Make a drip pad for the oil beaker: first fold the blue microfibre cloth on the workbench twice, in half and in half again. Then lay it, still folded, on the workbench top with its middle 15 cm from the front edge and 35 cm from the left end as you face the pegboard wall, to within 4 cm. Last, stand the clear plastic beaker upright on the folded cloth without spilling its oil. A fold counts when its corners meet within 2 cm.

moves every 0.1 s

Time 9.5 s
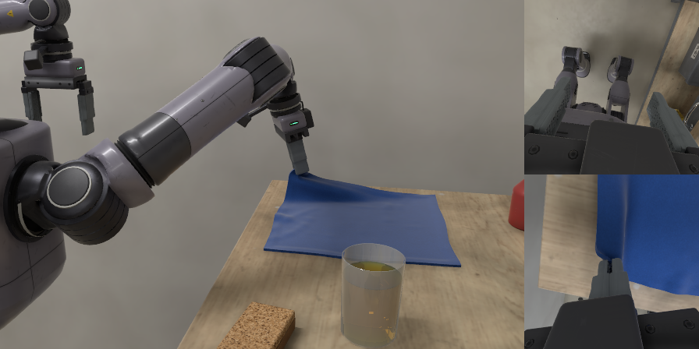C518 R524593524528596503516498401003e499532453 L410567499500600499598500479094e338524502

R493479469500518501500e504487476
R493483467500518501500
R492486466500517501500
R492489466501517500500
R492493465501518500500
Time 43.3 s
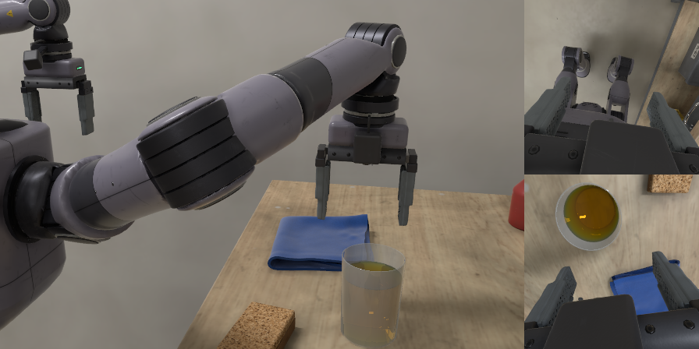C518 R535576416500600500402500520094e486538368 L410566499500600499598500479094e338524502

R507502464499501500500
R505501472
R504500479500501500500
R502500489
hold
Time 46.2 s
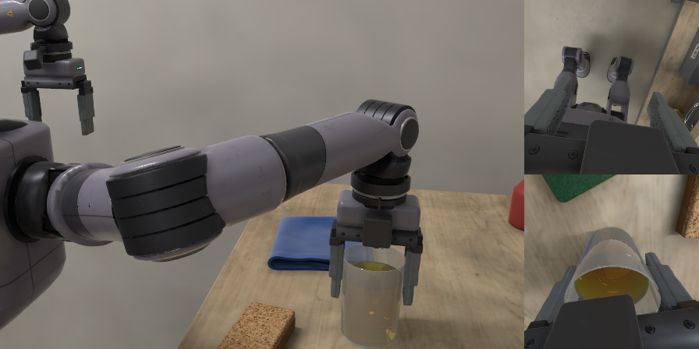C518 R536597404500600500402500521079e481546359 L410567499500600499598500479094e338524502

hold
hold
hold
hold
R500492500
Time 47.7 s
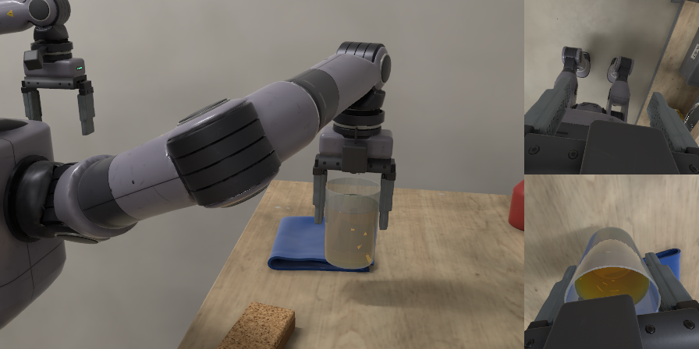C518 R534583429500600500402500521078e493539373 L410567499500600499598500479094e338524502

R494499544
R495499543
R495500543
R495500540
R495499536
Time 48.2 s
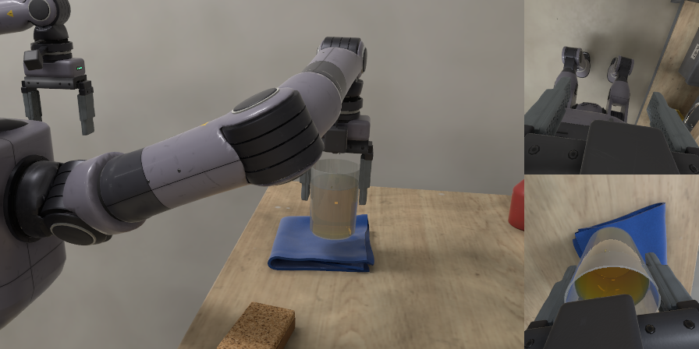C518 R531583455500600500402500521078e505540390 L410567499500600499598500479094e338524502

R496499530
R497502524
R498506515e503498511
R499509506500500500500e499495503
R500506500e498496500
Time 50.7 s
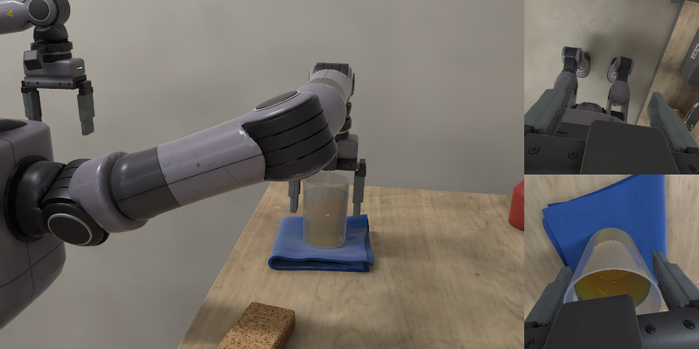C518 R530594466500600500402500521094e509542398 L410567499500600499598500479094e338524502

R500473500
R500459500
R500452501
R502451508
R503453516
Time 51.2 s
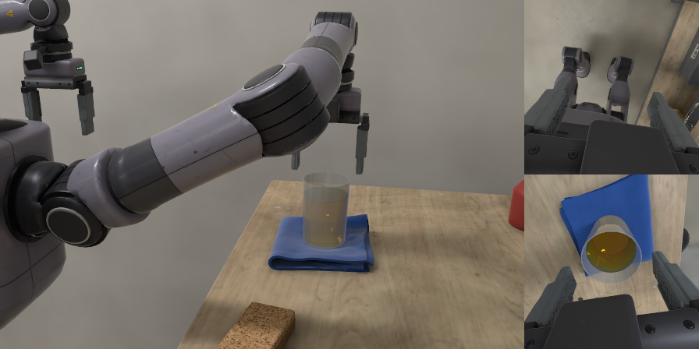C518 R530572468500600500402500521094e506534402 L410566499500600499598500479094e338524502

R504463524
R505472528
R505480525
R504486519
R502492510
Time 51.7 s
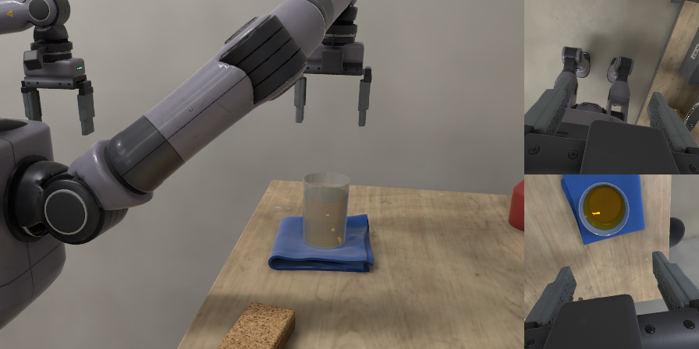C518 R532557479500600500402500521094e501523419 L410567499500600499598500479094e338524502

hold
R501500500
hold
hold
R500500500
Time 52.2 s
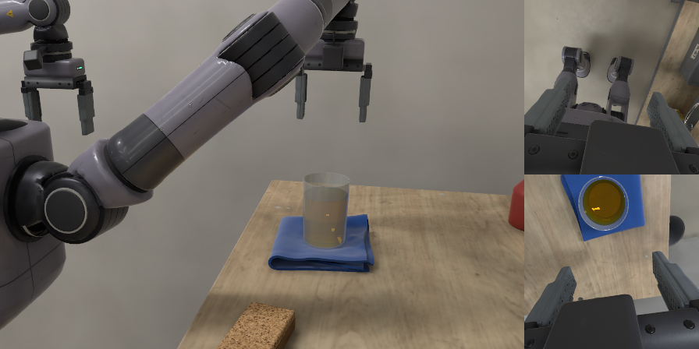C518 R533556481500600500402500521094e501523420 L410567499500600499598500479094e338524502

hold
hold
hold
hold
hold
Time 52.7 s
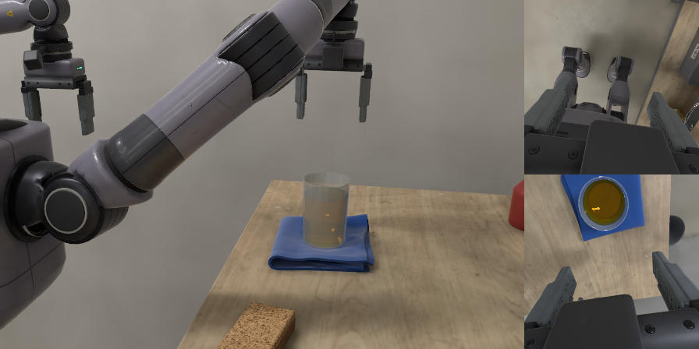C518 R533556481500600500402500521094e501523420 L410567499500600499598500479094e338524502

hold
hold
hold
hold
hold
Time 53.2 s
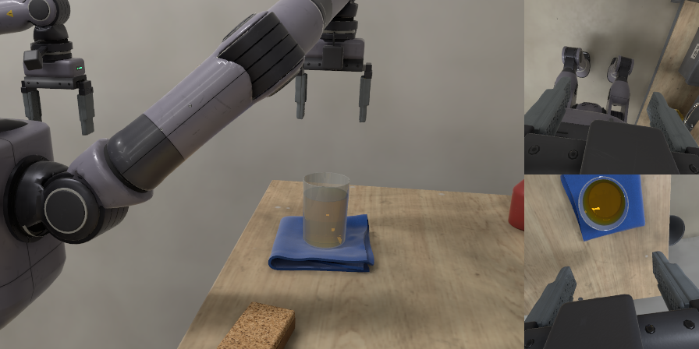C518 R533556481500600500402500521094e501523420 L410567499500600499598500479094e338524502

done
